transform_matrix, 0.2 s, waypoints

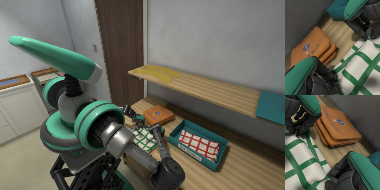R 420 -208 23, 1 1 -100, 94 35 1, 0, tips 17 34 123, 21 50 126, 3 45 124, -13 48 122, -28 50 110. L 423 -49 23, 0 -1 -100, -92 40 0, 0, tips 16 -38 122, 20 -51 126, 5 -49 126, -13 -47 122, -28 -49 110. Base. Camera -138 -589 786, 63 58 -51, 67 -74 -1
right matrix: -0.348 0.938 0.005 0.420 0.938 0.348 0.007 -0.208 0.005 0.007 -1.000 0.023; gripper: 0.000; thumb: 0.017 0.034 0.123; index: 0.021 0.050 0.126; middle: 0.003 0.045 0.124; ring: -0.013 0.048 0.122; little: -0.028 0.050 0.110
left matrix: -0.398 -0.917 -0.004 0.423 -0.917 0.398 -0.006 -0.049 0.007 0.001 -1.000 0.023; gripper: 0.000; thumb: 0.016 -0.038 0.122; index: 0.020 -0.051 0.126; middle: 0.005 -0.049 0.126; ring: -0.013 -0.047 0.122; little: -0.028 -0.049 0.110
base: 0.000 0.000 0.000

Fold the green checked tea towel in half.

right matrix: -0.339 0.941 0.002 0.418 0.941 0.339 0.000 -0.209 0.000 0.002 -1.000 0.047; thumb: 0.018 0.060 0.112; index: 0.019 0.031 0.116; middle: 0.004 0.039 0.120; ring: -0.012 0.047 0.122
left matrix: -0.406 -0.914 -0.007 0.420 -0.914 0.406 0.001 -0.048 0.002 0.007 -1.000 0.045; thumb: 0.018 -0.062 0.112; index: 0.019 -0.031 0.117; middle: 0.005 -0.040 0.120
